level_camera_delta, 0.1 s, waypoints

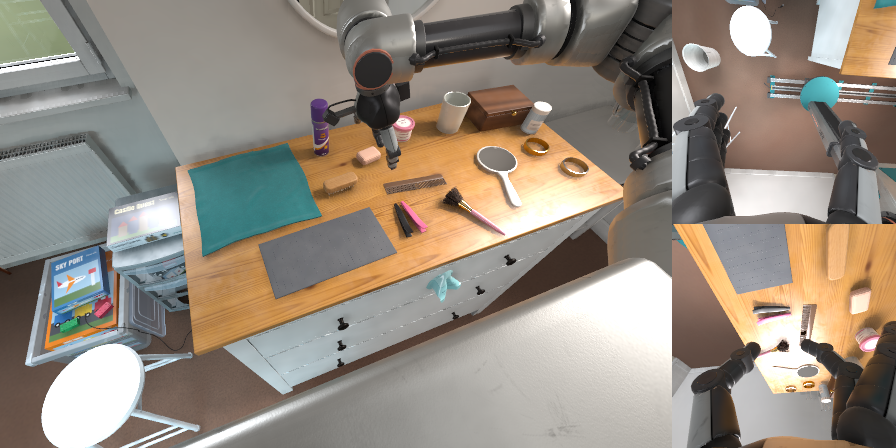R 99 414 476, 25 97 5, -27 2 96, 47, tips 0 -37 145, 23 103 129, 0 27 147, -23 103 129. L -498 243 36, 0 100 0, 94 0 35, 126, tips 0 76 145, 23 -74 147, 0 -74 147, -23 -74 147. Base. Head -20 55. Camera 631, 0 82 57, 100 0 0

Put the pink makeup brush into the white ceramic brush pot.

R566533519502541493488t500505500i500500499m500499500r500500499 L500500500500500500500 B500500500 E502500
